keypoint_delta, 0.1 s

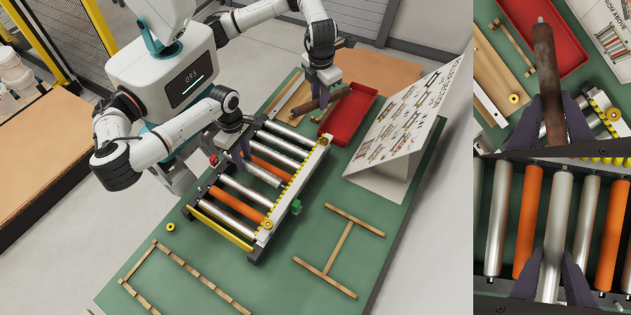R -54 774 523, 12 99 -9, -58 0 -81, 31. L 198 705 698, 11 99 6, 46 1 -89, 31. Base. Camera 885, -8 81 57, 99 10 0

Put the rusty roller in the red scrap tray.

R507521494481499476517500526 L542499528501500520497500494 B500500500
